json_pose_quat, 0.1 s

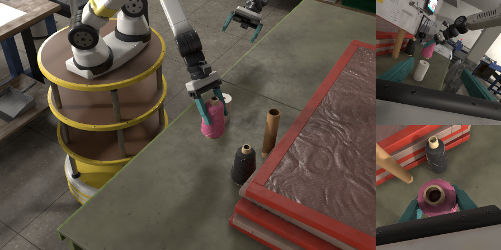R 755 -231 166, 54 -16 -82, -28 -96 1, 63. L 600 186 235, 21 -97 -7, -95 -22 23, 110. Camera 1331 -1234 1158, -42 61 -67, 82 57 0
{"right": {"position": [0.755, -0.231, 0.166], "rotation": [0.045, 0.945, -0.135, 0.294], "gripper": 0.063}, "left": {"position": [0.600, 0.186, 0.235], "rotation": [0.486, 0.619, -0.389, 0.478], "gripper": 0.110}}

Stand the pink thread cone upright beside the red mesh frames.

{"right": {"position": [0.788, -0.187, 0.167], "rotation": [0.029, 0.950, -0.094, 0.297], "gripper": 0.059}, "left": {"rotation": [0.486, 0.619, -0.390, 0.479]}}
